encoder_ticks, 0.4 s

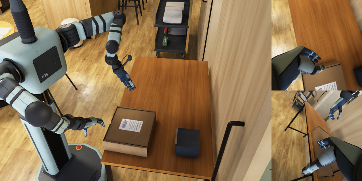R joints 95 13 24 122 -25 31 -95, 318 10 868, 5 15 -99, 33 93 16, 81, tips 12 -10 103, 18 89 104, 3 89 105, -11 90 102. L joints 99 67 67 140 77 37 125, 404 290 983, 80 -26 -55, 33 -57 75, 18, tips 12 -24 105, 17 -55 105, 3 -54 105, -11 -55 102. Torso joints 830. Base. Camera 977 -616 1869, -40 65 -65, 87 50 -4
3125,2197,2317,3433,1765,2397,968,81,12,-10,103,18,89,104,3,89,105,-11,90,102,3169,2810,2807,3645,2921,2470,3467,18,12,-24,105,17,-55,105,3,-54,105,-11,-55,102,830,0,0,2048

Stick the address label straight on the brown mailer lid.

3098,2186,2316,3381,1764,2374,976,81,13,-10,103,18,89,104,3,90,105,-11,90,102,3169,2810,2807,3645,2920,2470,3467,18,13,-23,104,18,-55,105,3,-55,105,-11,-55,102,830,0,0,2048
